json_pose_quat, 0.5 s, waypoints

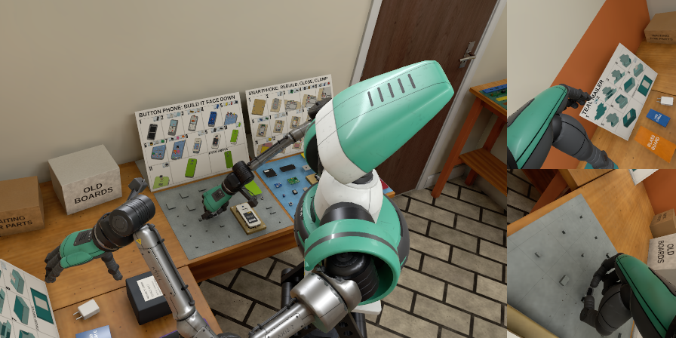R 348 -358 840, 6 -32 -95, 79 60 -15, 7, tips 18 31 107, 18 61 108, 7 45 63, -10 42 56, -22 42 51. L 530 276 1293, 0 0 -100, -100 0 0, 96, tips 15 12 123, 21 -106 124, 4 -106 125, -13 -107 122, -28 -104 102. Base. Camera 237 854 2098, 0 -76 -64, -99 -8 11
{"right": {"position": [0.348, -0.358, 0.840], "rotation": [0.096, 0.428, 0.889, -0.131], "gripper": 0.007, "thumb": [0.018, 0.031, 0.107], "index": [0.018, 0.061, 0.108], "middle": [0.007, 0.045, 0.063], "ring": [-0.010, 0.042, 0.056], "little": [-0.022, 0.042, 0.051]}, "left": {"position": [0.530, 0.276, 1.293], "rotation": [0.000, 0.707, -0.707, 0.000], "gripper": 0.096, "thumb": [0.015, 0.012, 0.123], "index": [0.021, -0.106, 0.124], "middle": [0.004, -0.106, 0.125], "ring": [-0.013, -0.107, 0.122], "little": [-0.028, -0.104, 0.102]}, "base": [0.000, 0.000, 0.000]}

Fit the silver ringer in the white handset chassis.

{"right": {"position": [0.328, -0.365, 0.857], "rotation": [0.061, 0.443, 0.889, -0.094], "gripper": 0.000, "thumb": [0.019, 0.035, 0.105], "index": [0.019, 0.055, 0.105], "ring": [-0.011, 0.042, 0.057], "little": [-0.021, 0.041, 0.051]}}
